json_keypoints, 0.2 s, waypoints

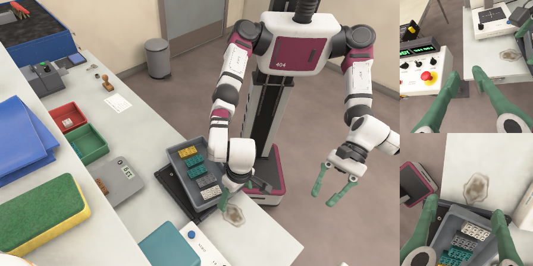R 606 -225 74, 3 3 -100, 69 -72 0, 100. L 646 -6 172, 64 -50 -59, -61 -79 0, 24. Camera 969 -316 758, -67 -4 -74, -6 100 1
{"right": {"points": [601.9, -228.9, 193.7, 564.3, -181.7, 73.9, 647.4, -268.3, 73.7]}, "left": {"points": [569.8, 53.6, 242.7, 633.0, -23.6, 172.4, 660.0, 11.2, 172.3]}}

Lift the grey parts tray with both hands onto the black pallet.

{"right": {"points": [601.3, -227.7, 165.5, 562.6, -181.6, 45.6, 645.7, -268.2, 45.6]}, "left": {"points": [570.2, 53.7, 242.7, 633.2, -23.5, 172.4, 660.3, 11.2, 172.2]}}
